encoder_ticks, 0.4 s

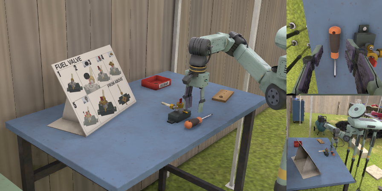R joints 20 111 -69 124 -62 95 12, 466 266 93, 0 0 -100, 99 12 0, 48. Torso joints 585. Base. Camera -384 1311 631, 70 -63 -35, -66 -75 3
2278,3308,1261,3454,1348,3125,2182,48,585,0,0,2048

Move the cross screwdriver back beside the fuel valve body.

2267,3355,1329,3389,1417,3179,2172,54,585,0,0,2048
